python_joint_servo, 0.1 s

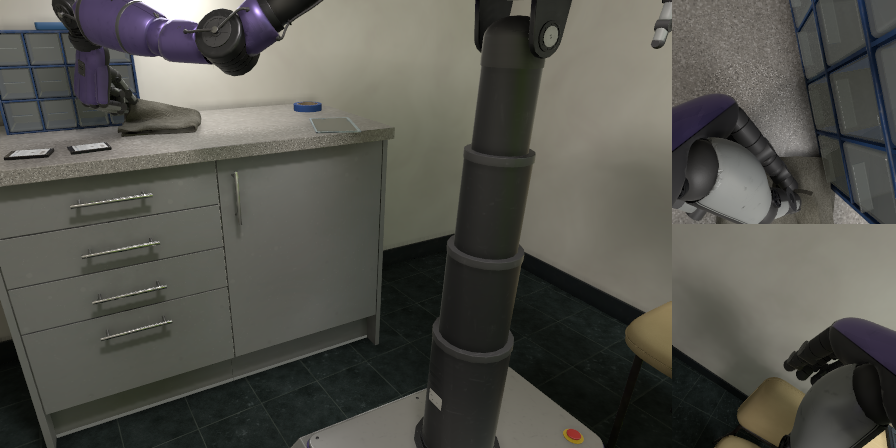R joints 65 3 -61 109 28 -117 72, 661 75 1198, 0 0 -100, 100 0 0, 168, tips 26 -19 216, 37 182 218, 7 183 219, -22 184 213, -49 181 180. L joints -50 16 131 59 51 -91 79, -536 1042 998, 67 52 -53, 60 3 80, 0, tips 23 -70 218, 29 -93 220, 12 -79 110, -18 -75 98, -39 -73 89. Torso joints 628. Camera -663 -636 1231, 43 82 -39, 89 -46 0
right.servo_j([1.135, 0.054, -1.065, 1.900, 0.491, -2.044, 1.249])
right.gripper.move(0.168)
right.move_thumb(0.026, -0.019, 0.216)
right.move_index(0.037, 0.182, 0.218)
right.move_middle(0.007, 0.183, 0.219)
right.move_ring(-0.022, 0.184, 0.213)
right.move_little(-0.049, 0.181, 0.180)
left.servo_j([-0.871, 0.286, 2.289, 1.030, 0.896, -1.589, 1.373])
left.gripper.move(0.000)
left.move_thumb(0.023, -0.070, 0.218)
left.move_index(0.029, -0.093, 0.220)
left.move_middle(0.012, -0.079, 0.110)
left.move_ring(-0.018, -0.075, 0.098)
left.move_little(-0.039, -0.073, 0.089)
torso.move(0.628)

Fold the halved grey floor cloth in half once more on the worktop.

right.move_thumb(0.026, -0.018, 0.216)
left.servo_j([-0.874, 0.288, 2.290, 1.023, 0.897, -1.588, 1.371])
left.move_thumb(0.031, -0.108, 0.203)
left.move_index(0.035, -0.058, 0.204)
left.move_middle(0.012, -0.078, 0.109)
left.move_little(-0.037, -0.072, 0.089)
